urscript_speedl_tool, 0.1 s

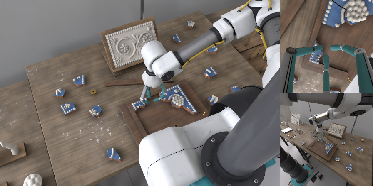R 51 909 560, 0 100 0, 29 0 -96, 23, tips 0 -17 200, 15 9 200, -15 9 200. Base. Camera 997, 0 84 55, 100 0 0

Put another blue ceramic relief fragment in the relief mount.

speedl(in_tool([0.003, -0.005, -0.007, 0.00, 0.00, 0.00]), a=5)
rq_move(187)
set_thumb([0.000, -0.060, 0.000])
set_index([0.056, 0.028, 0.000])
set_middle([-0.056, 0.028, 0.000])
set_base([0.000, 0.000, 0.00])
